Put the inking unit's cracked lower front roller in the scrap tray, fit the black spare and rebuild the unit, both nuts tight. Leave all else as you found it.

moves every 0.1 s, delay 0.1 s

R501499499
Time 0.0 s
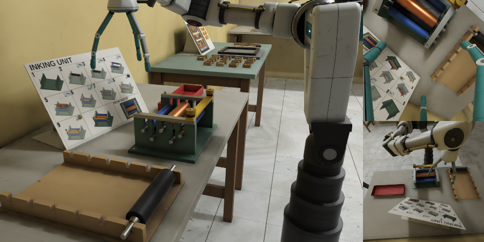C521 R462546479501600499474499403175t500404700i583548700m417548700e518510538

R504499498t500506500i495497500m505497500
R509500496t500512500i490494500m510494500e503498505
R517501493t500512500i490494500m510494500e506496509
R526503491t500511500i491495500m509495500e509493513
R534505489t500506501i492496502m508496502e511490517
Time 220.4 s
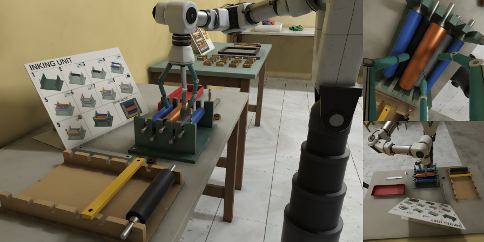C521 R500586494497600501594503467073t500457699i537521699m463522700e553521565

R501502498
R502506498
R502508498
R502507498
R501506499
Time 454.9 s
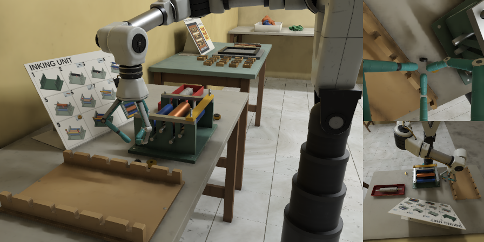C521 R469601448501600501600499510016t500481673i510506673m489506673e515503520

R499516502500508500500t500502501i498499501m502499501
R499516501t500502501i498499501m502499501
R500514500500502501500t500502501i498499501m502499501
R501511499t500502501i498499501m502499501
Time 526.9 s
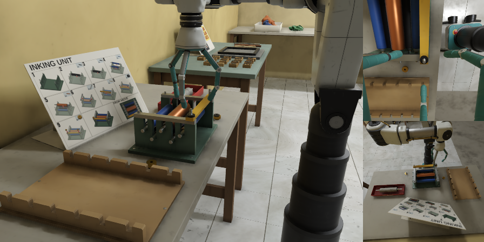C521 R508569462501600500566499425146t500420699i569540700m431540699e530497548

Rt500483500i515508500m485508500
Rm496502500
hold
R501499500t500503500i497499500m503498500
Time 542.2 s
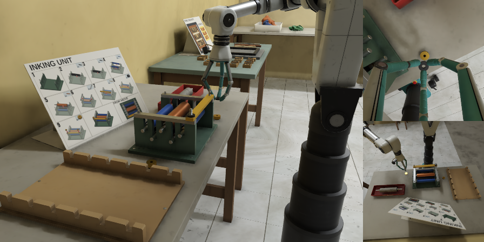C521 R537588540499600502598501520018t500485698i513508699m486508699e612499585

R491461475
R489464469
R488467466t500504499i493498498m509495497e467492499
R487473464
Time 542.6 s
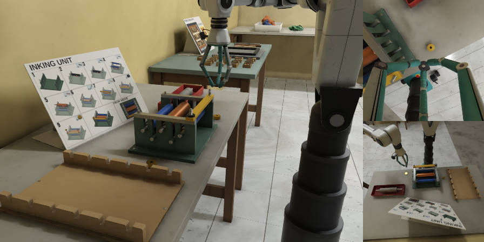C521 R534574531500600501598500520018t500485698i513508699m486508699e601497585

R486480465
R488489467
R489495471
R492498477
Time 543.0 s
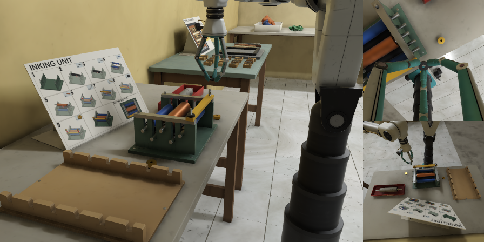C521 R529568519500600501598500520018t500485699i513508699m486508699e587496583

R494499484
R497499490
hold
hold
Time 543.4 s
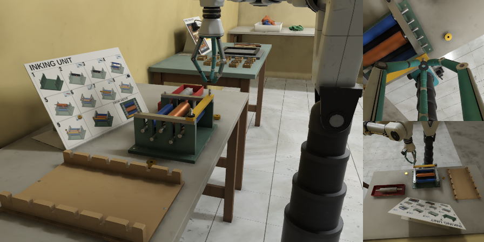C521 R526567514500600501598499520018t500485699i513508699m486508699e582496582

hold
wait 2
R501502499
R501505500
R501509500
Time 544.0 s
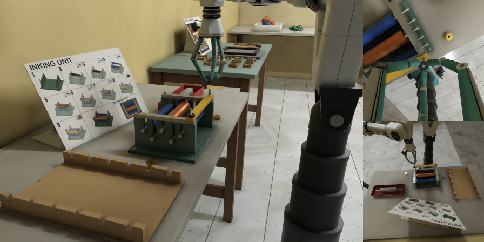C521 R526568514500600501598499520018t500485699i513508699m486508699e582496582

R501510500
R501509500
R502506500
R502503500
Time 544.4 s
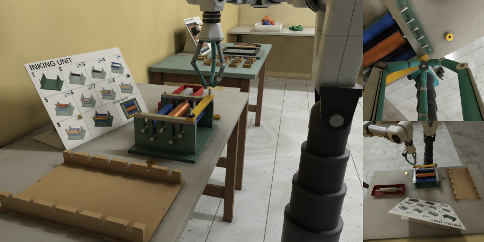C521 R527572515500600501598499520018t500485699i513508699m486508699e583498583

hold
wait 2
R500500498
R500500497
hold
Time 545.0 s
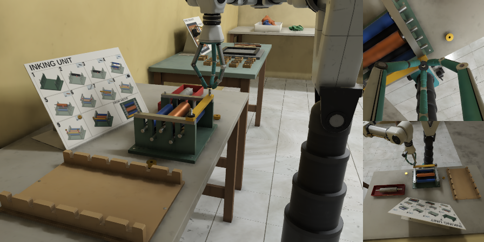C521 R527573515500600501598500520018t500485699i513508699m486508699e583498583

hold
hold
R501501499
R500503499
R500505499
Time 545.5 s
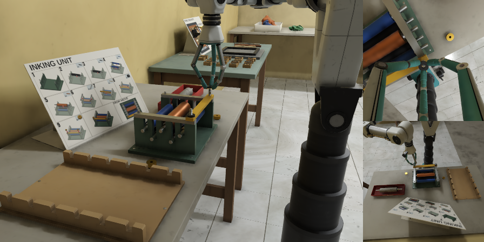C521 R527573514500600501598499520018t500485699i513508699m486508699e583498582

R500506498i494497498m510496497
R501505498
R501504498
hold
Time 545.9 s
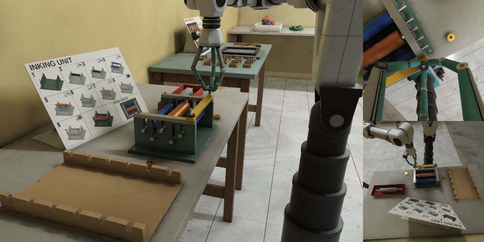C521 R527575514500600501598499520018t500485699i513507699m487509699e582499582

hold
hold
R501502499
R501505499
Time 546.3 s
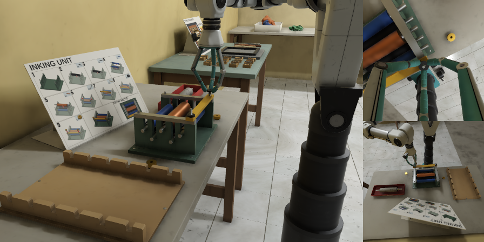C521 R527576514500600501598500520018t500485699i513507699m487509699e583499582

R500508499
R500508499i493498498m509494497
R500506498
R501503498
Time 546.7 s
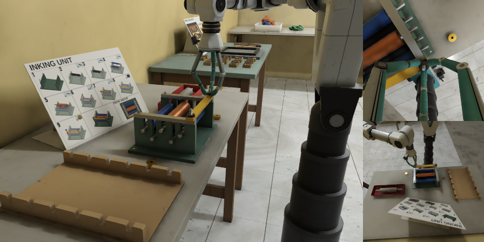C521 R527579514501600501598499520018t500485699i513508699m487509699e582500582

Rm507495497
hold
R500501499
hold
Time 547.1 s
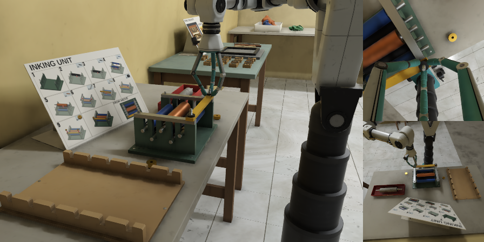C521 R527579514500600501598499520018t500485699i514508699m487509698e582501582

hold
Rt500502499i496499499m503497499
Rt500499500i500500501m501500500
Ri501501500m499500500
Rt500498500i502501500m498501500
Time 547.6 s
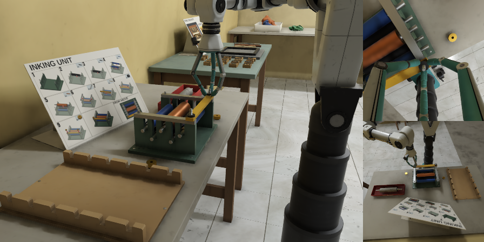C521 R527579514500600501598499520020t500484699i514508700m487509698e582501582

Rt500498500m498501500
Rt500497500i502502500m497502501
Rt500491501i508505500m490505502
Rt500491501i508505500m486507503
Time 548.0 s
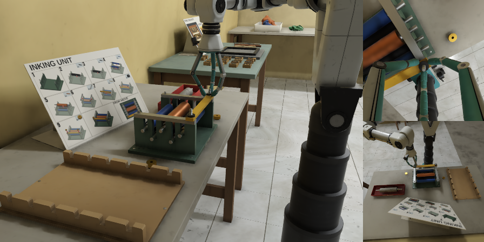C521 R527579514500600501598499520024t500481699i516509699m486510697e582501582

Rm485507503
Rm497501501
R501499498t500499500m502498500
hold
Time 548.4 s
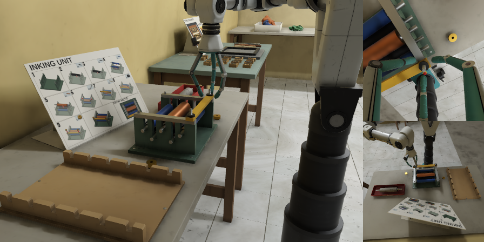C521 R527580514500600501598499520044t500473700i524514700m474515700e582501582

Rm502499500
hold
hold
R501492498e503494501
R501485498500499500500
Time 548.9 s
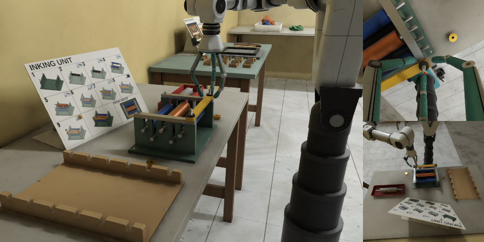C521 R527579514500600501598499520043t500472700i524514700m475514700e582500582

R501482499500493500500
R501484499500487500500
R501485500500481500500
R501484500500479500500
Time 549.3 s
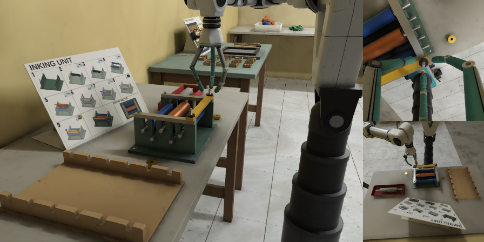C521 R527573515500600501593500536043t500472700i524514700m475514700e583498583

R501484500500477500500
R502485501500477500500
R503488505501477500500
R504492510501477500500
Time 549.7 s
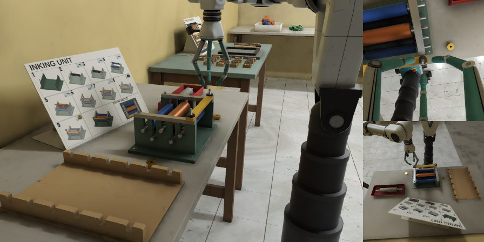C521 R527569516500600501581500558043t500472700i524514700m475514700e584496583

R506496514500477500500
R507499517500477500500
R508501519500477500500
R508502519500477500500
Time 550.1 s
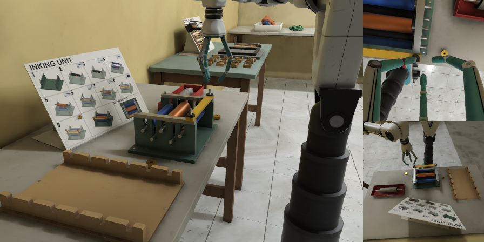C521 R529568522500600501561500579043t500472700i524514700m475514700e591496584

R508502519500477500500
R509502519500477500500
R509503518500477500500
R508505517501477500500
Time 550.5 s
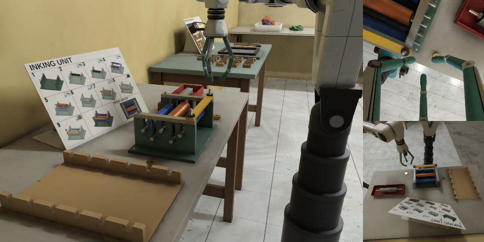C521 R532569529500600500536500593043t500472700i524514700m475514700e600497585

R506511515501477500500
R505516513501477500500
R505520512500477500500
R505521511500477500500
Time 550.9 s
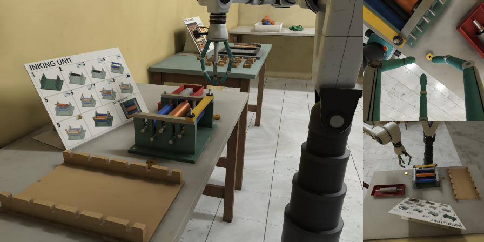C521 R534575535499600501507499600043t500472700i524514699m475514700e606498585

R505521510500477500500
R504521509500478500500
R504522509500478500500
R504523509500477501500
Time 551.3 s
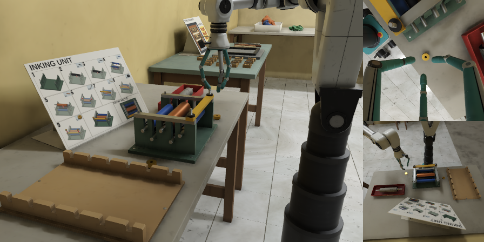C521 R536583539500600500479500598043t500472700i524514699m475514700e610499585

R504524509500477500500
R504527508501477500500e507500501
R503533505500477500500
R501538503500478501500
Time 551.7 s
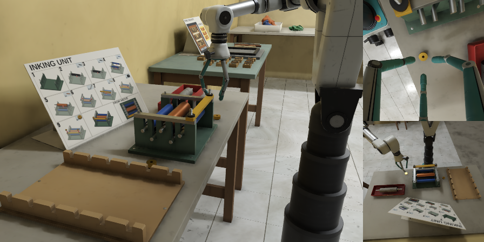C521 R537593542500600500452500588043t500472700i524514699m475514700e611500585

R501537501500481500500
R501530500500484500500
R501517498
R501507498500496501500
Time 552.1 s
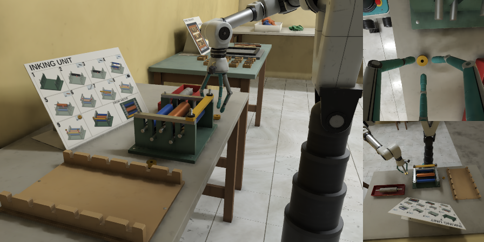C521 R537605543500600500435500576043t500472700i524514699m475514700e608503585

hold
R501499499
hold
hold
R501501499
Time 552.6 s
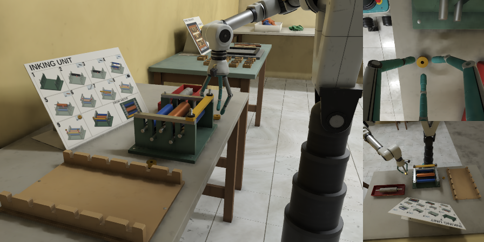C521 R537606542499600500434500575043t500472700i524514699m475514700e609503585

R502505498
R503507498
R503508498
R502508498
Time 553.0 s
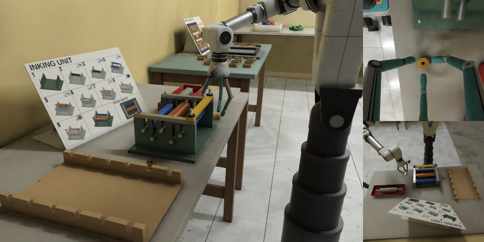C521 R538608542499600500434500575043t500472700i524514699m475514700e608503585

R502509498
R501507498
R501505499
hold
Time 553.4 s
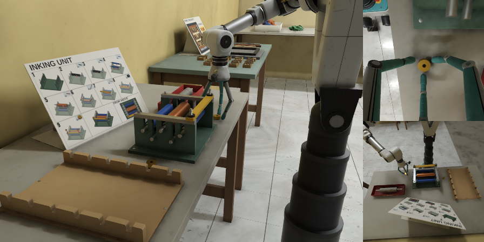C521 R538611542499600500434500575043t500472700i524514699m475514700e608504585

hold
hold
Rt500503500i498499500m503498500
Rt500505500i496497500m505497500
Rt500505500m505497500
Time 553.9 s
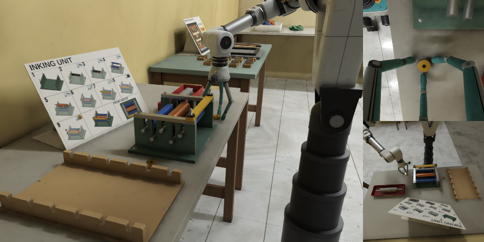C521 R538611542499600500434500575038t500475700i522513699m478513700e608504585

Rt500505500i496498500m505497500
Rt500505500i496498500m505497500
Rt500505500i496498500m505497500
Rt500505500i499500500m505497500
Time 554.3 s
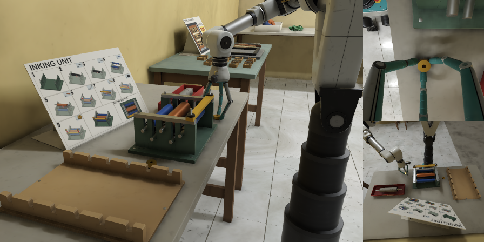C521 R538611542499600500434500575027t500481700i518511700m483509700e608504585

Rt500503499i496498499m505497498
Rt500510496i486492495m514492494
Rt500516493i478487491m522487490
Rt500513495i482489493m517490493
R501499498t500513496
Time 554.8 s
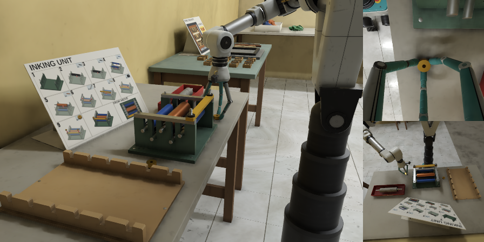C521 R538612542499600500434500575023t500483698i517510699m486509699e608504585

Rm517489493
Ri482489493m517488493
Rt500514496i481489493m518488493
hold
Rt500515495m519488492
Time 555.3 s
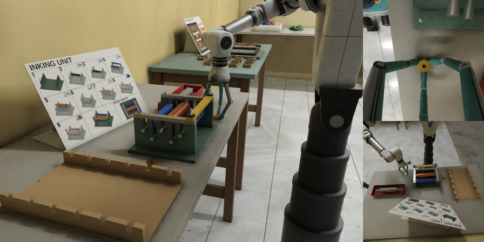C521 R538612542499600500434500575023t500483699i517510699m485509699e608504585

Ri480488492
R500498499t500516495m520487492
R500493498501498500500i479487492m520487491
R501485498501497500500i479487491m521486491
R501476498500495500500t500517495i478486491
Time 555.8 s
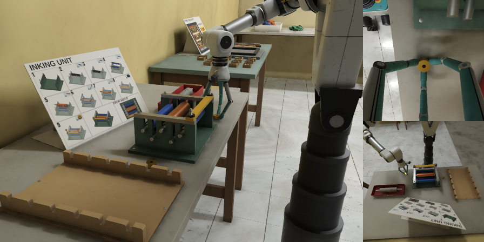C521 R538610542499600500433499574023t500483699i517510699m486509699e608504585

R501468498500493500500
R499463497500489500500t500518494i477485490m523485490
R498461496500486500500
R498462495500483499500
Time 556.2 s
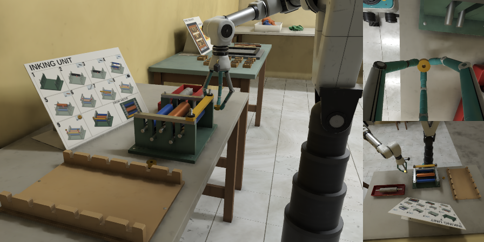C521 R537598541499600500424499565023t500483699i517510699m486509699e611501585

R499465495500481499500
R499466495500479499500
R498467495500479500500
R497468493500479500500
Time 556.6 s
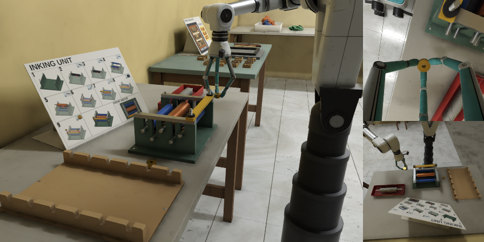C521 R537586540499600499410500545023t500483699i517510699m486509699e612499585

R497470490500479500500
R496473485501479500500
R495476482501479500500e487493501
R494477479500479500500
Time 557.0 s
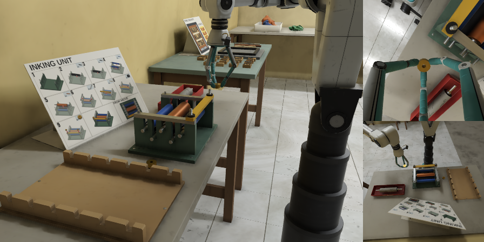C521 R535576536499600500402499519023t500483699i517510699m486509699e608498585

R494478478500479500500
R494480478500479499500
R494482478500479499500
R492485478500479500500m522484490
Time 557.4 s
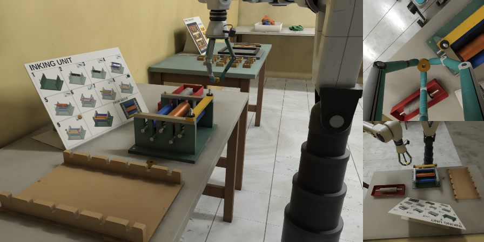C521 R533569528500600500400500493023t500483699i517510699m486509699e600495585

R491488477500479500500
R491493475500479500500
R491498474500480500500
R493501476500482500500
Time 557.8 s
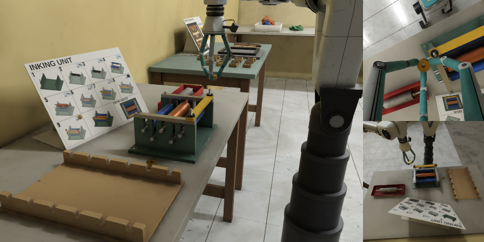C521 R529566520500600500406500467023t500483699i516510699m485508699e589495584

R495501480500485500500
R496501485500489500500
R497501490500492500500
hold
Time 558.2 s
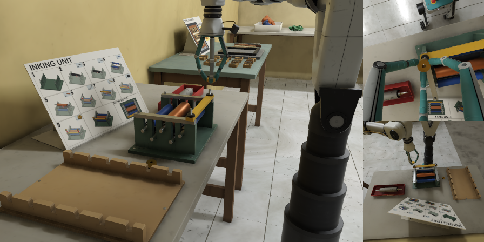C521 R527567514500600500412500453023t500483699i516510699m485508699e582495583

R500499497
hold
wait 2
R501502499
R500505500i478484491
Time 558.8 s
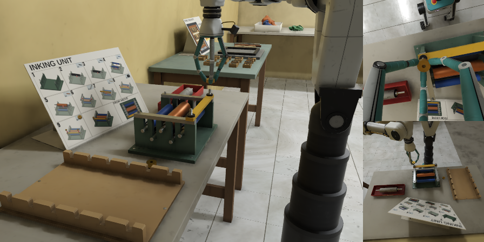C521 R527567514500600499413500451023t500483699i516510699m485508699e582495582

R500508500
R500508500
R500507500
R500504499
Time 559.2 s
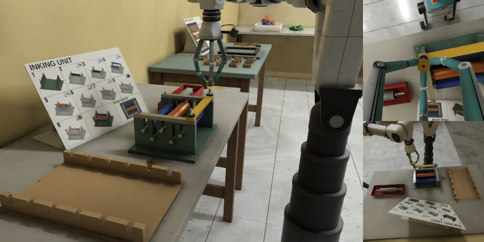C521 R527570514500600499413500451023t500482699i517509699m486508699e582497582

R500502499
hold
hold
hold
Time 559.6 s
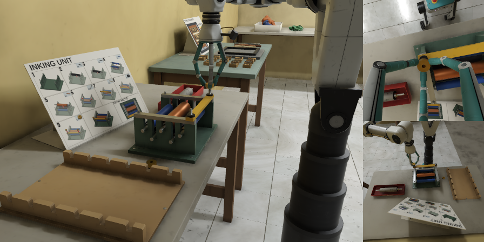C521 R526572515500600499413500451023t500482699i517509699m486508699e582497582

hold
R502500498
R502502498
R502504498m522483490
R501504499
R500504499
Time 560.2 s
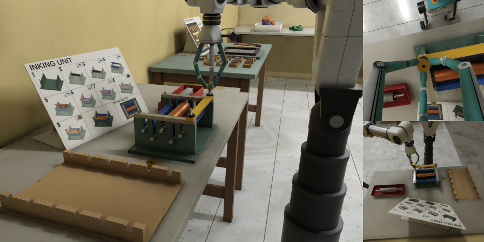C521 R527573515500600500413500451023t500482699i517509699m485508699e582498582

R500503499
R500502499
hold
hold
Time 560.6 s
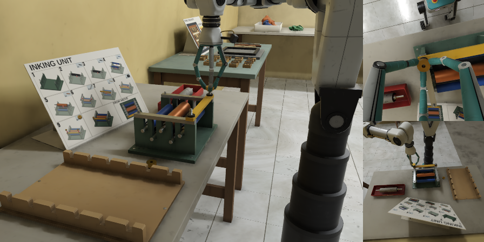C521 R526574515500600499413500451023t500482699i517509699m485508699e582498582

hold
R500501499
R500503499
R501503498
R501502498
R501501498
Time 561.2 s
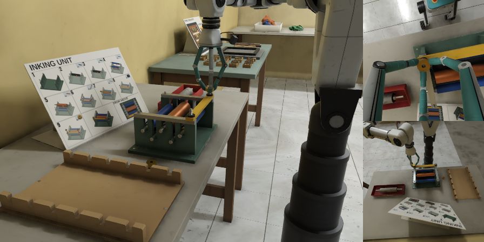C521 R526575515500600499413500451023t500482699i517509699m486508699e582499582

R501500499
hold
hold
R501500499500522500500e505498501
R501500498500545500500e505498502
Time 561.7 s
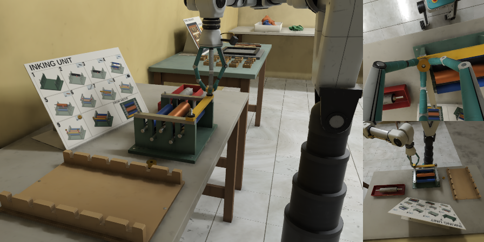C521 R526576515500600499412500453023t500482699i517509699m486508699e582498582

R501500498500560501500e505499501
R501500498500563500500e504501501
R501500498500564500500e504502501
R501501498500565500500e504502501
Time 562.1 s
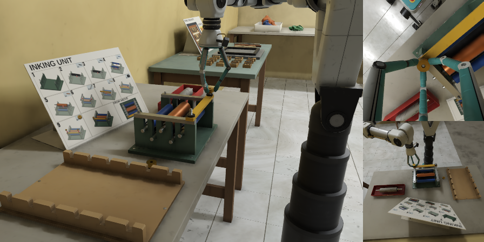C521 R527576515499600500402500522023t500482699i517508699m486508699e582498582

R501501498500565500500e504502501
R500501498500565500500
R500501498500564500500i479485491m521483490
R500501498500564501500
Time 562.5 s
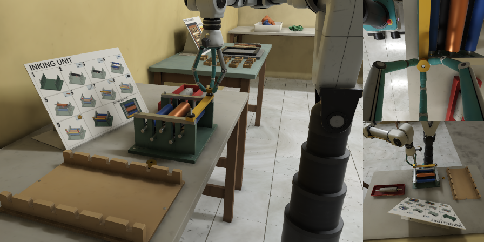C521 R527576515500600500449500586023t500482699i516508699m485508699e582499583

R500501498500565501500
R500501498500565500500e505500501
R500500499500565500500
R499500499500565500500
